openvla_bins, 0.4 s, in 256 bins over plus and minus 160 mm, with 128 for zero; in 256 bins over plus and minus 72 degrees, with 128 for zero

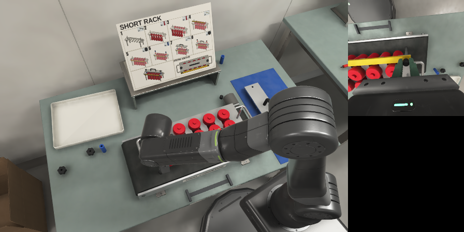R -50 149 883, -1 50 87, -94 30 -19, 17. Base. Camera 1082, 1 -50 -87

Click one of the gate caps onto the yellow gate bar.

127 131 135 128 128 128 18 128 128 128
